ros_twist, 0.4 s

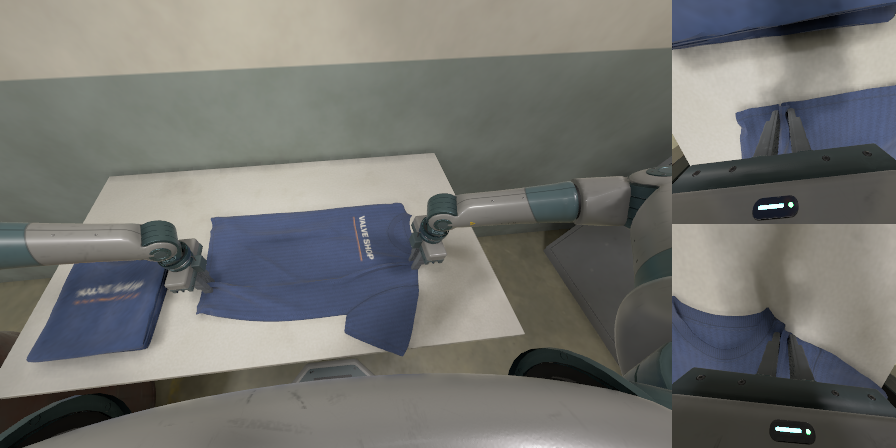R 459 -286 835, 0 0 -100, -100 -3 0, 17. L 439 349 835, 0 0 -100, 100 2 0, 16. Base. Head -5 55. Camera 126 -6 1559, 57 -5 -82, -9 -100 0

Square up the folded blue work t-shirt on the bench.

right_twist: {linear: {x: 0.013, y: -0.001, z: -0.001}, angular: {x: 0.00, y: -0.01, z: 0.00}}
right_gripper: {position: 0.009}
left_twist: {linear: {x: 0.013, y: -0.001, z: 0.000}, angular: {x: -0.01, y: 0.01, z: 0.00}}
left_gripper: {position: 0.009}
cmd_vel: {linear: {x: 0.000, y: 0.000}, angular: {z: 0.000}}
head: {pan: 0.00, tilt: 0.00}
